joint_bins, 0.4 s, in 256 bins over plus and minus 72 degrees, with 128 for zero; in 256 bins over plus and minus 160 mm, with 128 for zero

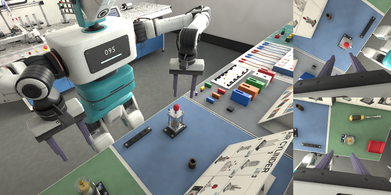R joints 139 73 -121 134 -70 92 63, 304 -288 233, 0 0 -100, -8 -100 0, 71. L joints 102 49 -92 119 -79 92 -166, 382 185 203, -1 0 -100, -83 -56 0, 60. Torso joints 336. Base. Camera 696 -318 684, -57 51 -65, 71 70 -7

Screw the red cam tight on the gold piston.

128 128 128 128 128 128 128 142 132 136 126 129 130 129 121 119 128 128 128 128
